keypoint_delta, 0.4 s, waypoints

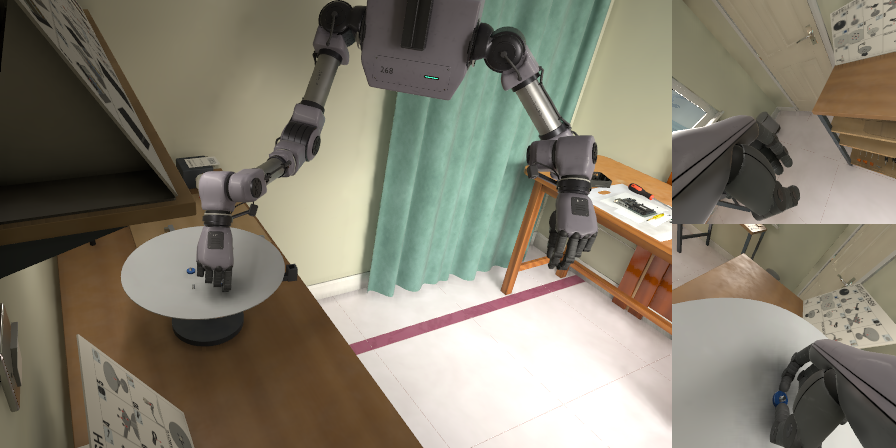R -200 722 927, -11 99 7, 21 9 -97, 6, tips 15 30 109, 22 59 110, 5 44 67, -12 41 60, -27 39 54. L 505 550 875, 0 100 0, 13 0 99, 23, tips 15 -28 124, 22 -66 125, 5 -66 125, -11 -40 66, -27 -38 60. Base. Camera 857, 4 50 86, 100 -9 0

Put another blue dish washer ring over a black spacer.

R500501500498499509502501491t500494500i501508500m500500504r500499504l500499503 L500500500t500500500i500500500m500500500r500500500l500500500 B500500500
